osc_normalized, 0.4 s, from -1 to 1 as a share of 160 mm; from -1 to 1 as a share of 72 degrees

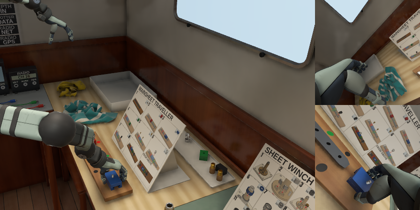R 469 -309 867, 0 0 -100, 98 -18 0, 54, tips 13 8 104, 17 75 106, 3 75 105, -10 75 103. L 521 192 1280, 0 0 -100, -100 0 0, 81, tips 13 10 103, 18 -89 104, 3 -89 105, -11 -90 102. Base. Camera 11 -1145 1660, 56 70 -45, 79 -61 3

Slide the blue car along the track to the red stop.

[0.000, 0.000, 0.000, 0.000, 0.000, 0.000, 0.35, 0.000, 0.029, -0.003, 0.000, -0.064, 0.000, 0.000, -0.031, -0.002, 0.000, -0.033, -0.003, 0.000, 0.000, 0.000, 0.000, 0.000, 0.000, -1.00, 0.000, 0.000, 0.000, 0.000, 0.000, 0.000, 0.000, 0.000, 0.000, 0.000, 0.000, 0.000, 0.000, 0.000, 0.000]
